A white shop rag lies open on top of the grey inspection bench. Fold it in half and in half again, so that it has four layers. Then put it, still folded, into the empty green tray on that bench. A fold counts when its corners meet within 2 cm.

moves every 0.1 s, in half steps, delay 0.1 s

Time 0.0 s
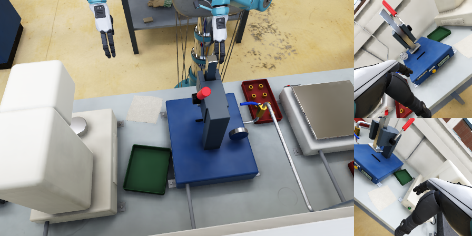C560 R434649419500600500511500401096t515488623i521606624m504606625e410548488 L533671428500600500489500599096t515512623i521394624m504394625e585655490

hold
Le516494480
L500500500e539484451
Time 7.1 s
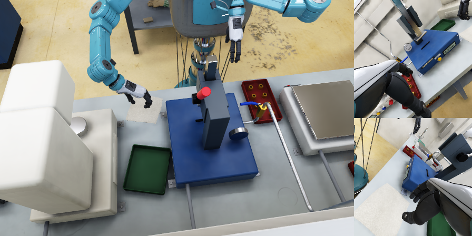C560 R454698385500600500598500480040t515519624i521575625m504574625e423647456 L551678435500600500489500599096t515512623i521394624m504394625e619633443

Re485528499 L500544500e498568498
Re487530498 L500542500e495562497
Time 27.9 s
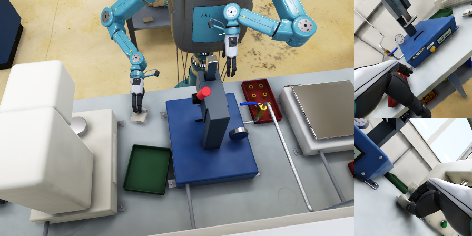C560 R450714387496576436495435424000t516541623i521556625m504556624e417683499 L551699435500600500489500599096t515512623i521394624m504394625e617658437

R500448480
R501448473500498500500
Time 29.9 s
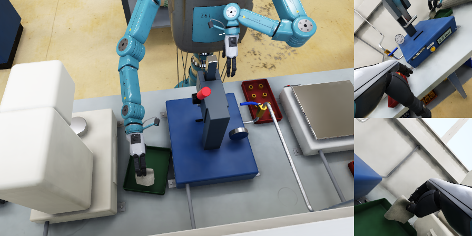C560 R461702312508572431508431428000t516541623i521556625m504555624e446671433 L551699435500600500489500599096t515512623i521394624m504394625e617658437

R502518498
R498514521502500500500
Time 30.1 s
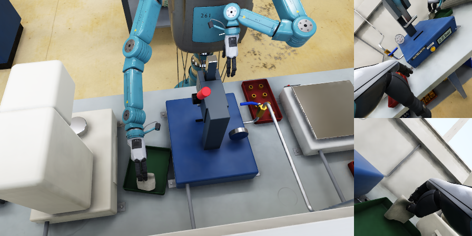C560 R462704309508572431508431428000t516541623i521556625m504555624e454669429 L551699435500600500489500599096t515512623i521394624m504394625e617658437

R494514530504502501500
R494512532
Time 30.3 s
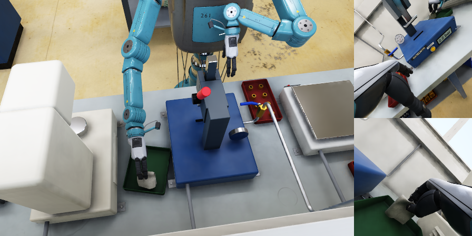C560 R461706312508573432508431428000t516541623i521556625m504555624e451671431 L551699435500600500489500599096t515512623i521394624m504394625e617658437

R497512533504500501500
R497514533
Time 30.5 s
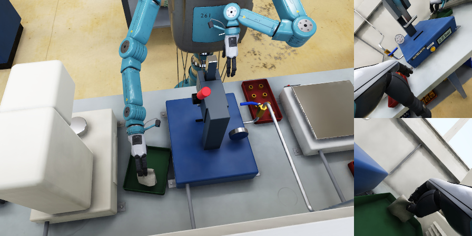C560 R461707315507574433508432427000t516541623i521556625m504555624e448674434 L551699435500600500489500599096t515512623i521394624m504394625e617658437

R497518533504500499500
R496520531506500499500
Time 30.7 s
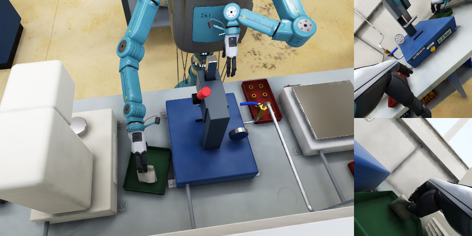C560 R460709319507575434508433426000t516541623i521556625m504555624e444677438 L551699435500600500489500599096t515512623i521394624m504394625e617658437

R498522529506500501500
R497524525506500501500
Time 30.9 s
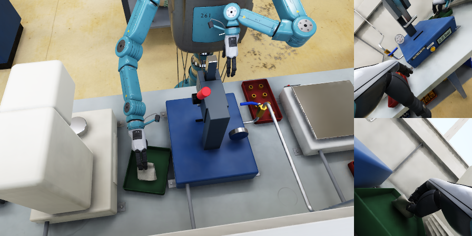C560 R460711322507576435508435424000t516541623i521556625m504555624e442679441 L551699435500600500489500599096t515512623i521394624m504394625e617658437

R499524523506498501500
R497518517
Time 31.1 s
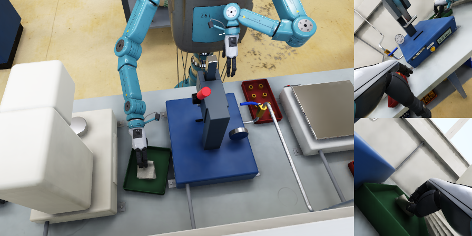C560 R460713325507577437508437423000t516541623i521556625m504555624e441680443 L551699435500600500489500599096t515512623i521394624m504394625e617658437

R498512511
R498504502502500500500
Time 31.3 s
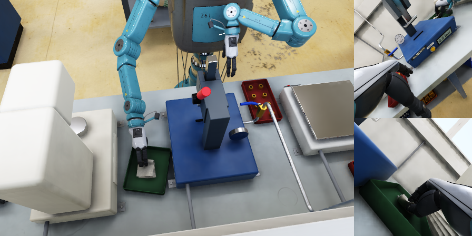C560 R460715327507578438509438422000t516541623i521556625m504555624e439681444 L551699435500600500489500599096t515512623i521394624m504394625e617658437

R500500500
hold
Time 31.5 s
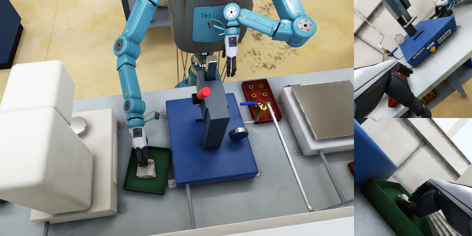C560 R459715327507579439509438422000t516541623i521556625m504555624e439681445 L551699435500600500489500599096t515512623i521394624m504394625e617658437

hold
Rt500505498i500496498m500500499
Rt500496500i500503500m500505500
Rt499489501i500508500m500509501
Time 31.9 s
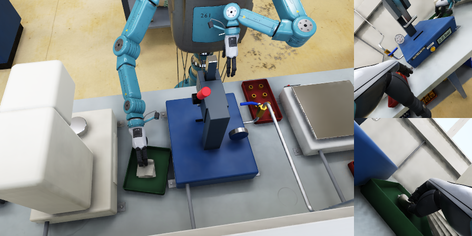C560 R460715327507579439509438422000t516541623i521556625m504556624e439681445 L551699435500600500489500599096t515512623i521394624m504394625e617658437

Rt499487502i500509501m500509501
hold
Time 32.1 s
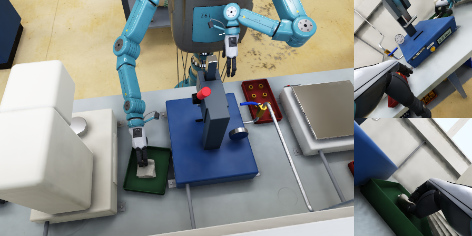C560 R460715327507579439509438422007t516537623i521558625m504560625e439681445 L551699435500600500489500599096t515512623i521394624m504394625e617658437

Rt500496500m500502500
hold
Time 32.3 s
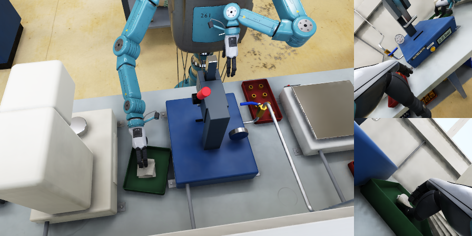C560 R460715327507579439509438422020t515529625i521564625m504565625e439681445 L551699435500600500489500599096t515512623i521394624m504394625e617658437

R500498500
R501482504506500501500t500494500i500506500m500506500
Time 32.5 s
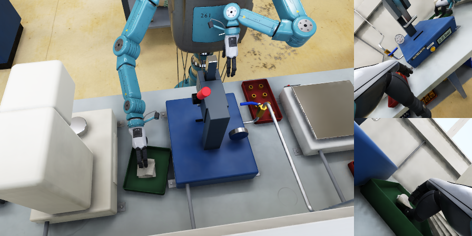C560 R460715327507579439509438422022t515528624i521565626m504565625e439681445 L551699435500600500489500599096t515512623i521394624m504394625e617658437

R500464508517500503500t500491500i500509500m500509500e459446488
R495452513527500503500e449418482
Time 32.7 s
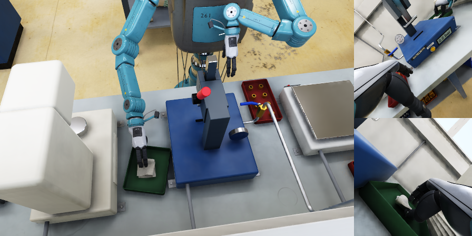C560 R460713327507580441509441420027t515526624i521568626m504568625e438679444 L551699435500600500489500599096t515512623i521394624m504394625e617658437

R489448515531502504500e455410479
R484442513536500505500e469412478
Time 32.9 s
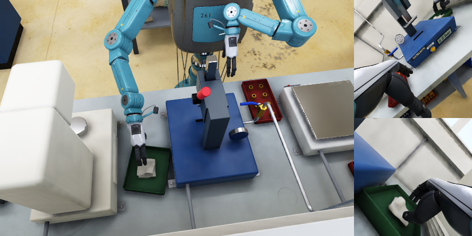C560 R459708329506586449509449414038t515520624i521573626m504574625e432671443 L551699435500600500489500599096t515512623i521394624m504394625e617658437

R480438512538500505500e481420477
R480432512539500502500
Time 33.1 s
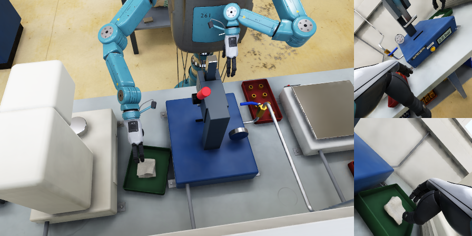C560 R457702331504592461510461409039t515520624i521574626m504574625e429662440 L551699435500600500489500599096t515512623i521394624m504394625e617658437

R480434512539500502500
R489454508527498503500
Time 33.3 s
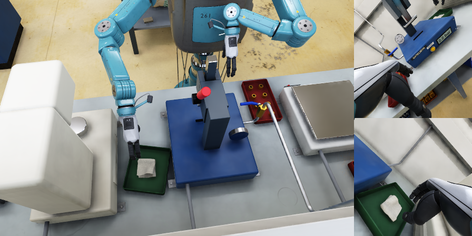C560 R454695333502597474510474404040t515520624i521574626m504574625e428655438 L551699435500600500489500599096t515512623i521394624m504394625e617659437

R499480504
hold
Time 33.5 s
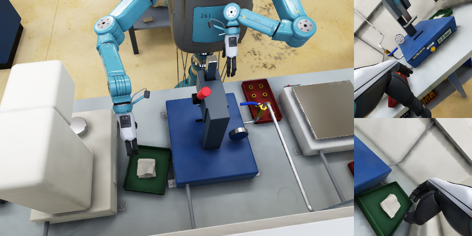C560 R454691334502598482511482402040t515520624i521574626m504574625e429650436 L551699435500600500489500599096t515512623i521394624m504394625e617658437

hold
hold
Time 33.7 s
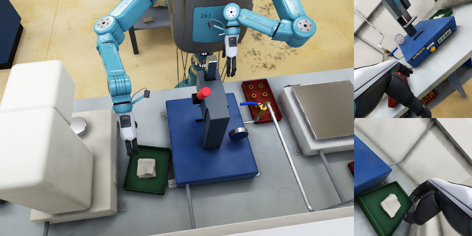C560 R454691334502598482511482402040t515520624i521574626m504574625e429650436 L551699435500600500489500599096t515512623i521394624m504394625e617659437

hold
hold
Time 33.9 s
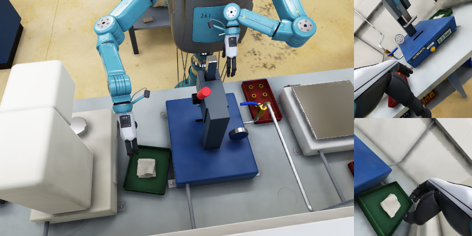C560 R454691334502598482511482402040t515520624i521574626m504574625e429650436 L551699435500600500489500599096t515512623i521394624m504394625e617659437

hold
hold
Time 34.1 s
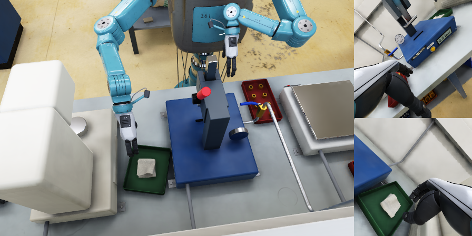C560 R454691334502598482511482402040t515520624i521574626m504574625e429650436 L551699435500600500489500599096t515512623i521394624m504394625e617659437

hold
hold
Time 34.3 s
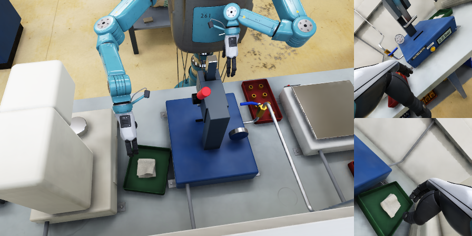C560 R454691334502598482511482402040t515520624i521574626m504574625e429650436 L551699435500600500489500599096t515512623i521394624m504394625e617659437

done
